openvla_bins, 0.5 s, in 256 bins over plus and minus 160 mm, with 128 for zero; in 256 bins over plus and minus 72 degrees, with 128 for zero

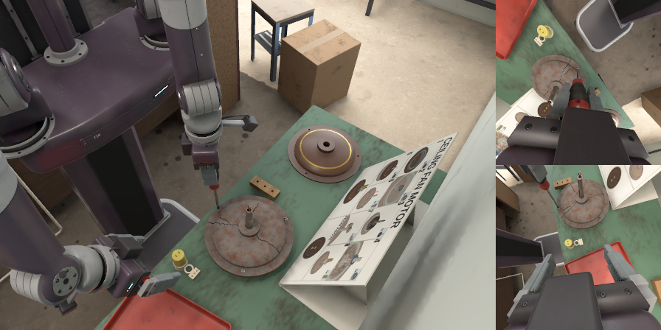R -173 176 691, 39 15 91, 73 54 -41, 94. L -81 15 812, 0 60 80, -5 -80 60, 33. Base. Camera 865, 0 -60 -80

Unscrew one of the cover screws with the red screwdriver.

128 128 128 128 128 128 255 129 132 132 128 121 119 63 128 128 128
